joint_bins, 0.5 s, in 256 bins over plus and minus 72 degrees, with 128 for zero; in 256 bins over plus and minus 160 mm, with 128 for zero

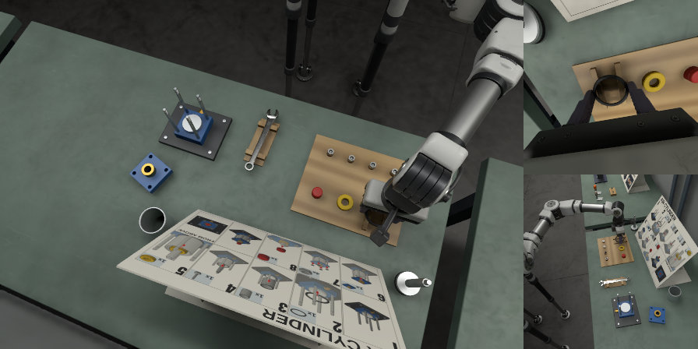R joints -70 94 92 89 86 89 -19, 747 246 32, -1 0 -100, 1 -100 0, 60. Torso joints 605. Base. Camera 970 97 747, -29 -16 -94, -35 94 -5

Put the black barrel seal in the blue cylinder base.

130 135 122 135 121 134 118 125 128 128 128 128
